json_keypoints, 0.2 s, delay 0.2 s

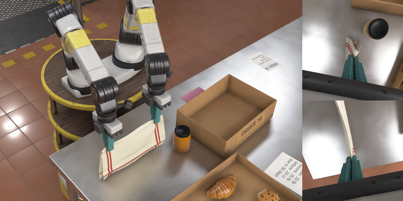R 601 -370 173, 0 0 -100, 100 0 0, 2. L 600 -149 171, 0 0 -100, 100 0 0, 2. Camera 1465 -942 1281, -57 50 -65, 65 76 1
{"right": {"points": [601.6, -370.7, 292.6, 590.2, -370.3, 172.6, 612.5, -370.3, 172.6]}, "left": {"points": [600.6, -149.4, 291.4, 611.4, -149.3, 171.4, 589.1, -149.2, 171.4]}}

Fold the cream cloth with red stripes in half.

{"right": {"points": [605.4, -370.6, 299.4, 594.4, -370.1, 179.5, 615.7, -370.2, 179.4]}, "left": {"points": [604.8, -149.5, 297.5, 614.5, -149.2, 177.5, 594.5, -149.2, 177.5]}}
